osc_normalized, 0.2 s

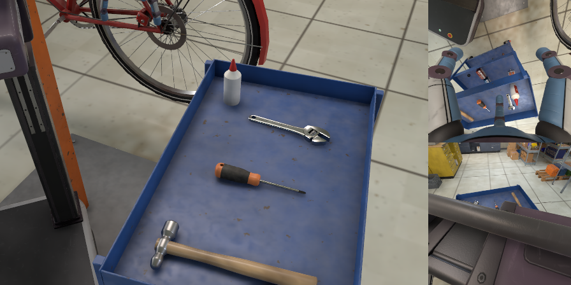R -93 483 1019, 0 2 -100, -1 100 2, 136, tips 0 -76 147, 66 38 147, -66 38 147. Camera 1003 281 1591, -68 26 -68, 35 94 1

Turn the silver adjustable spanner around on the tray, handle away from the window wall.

[0.000, 0.000, 0.000, 0.000, 0.000, 0.000, -0.67, 0.000, 0.018, -0.004, -0.025, -0.012, -0.003, 0.025, -0.012, -0.003]
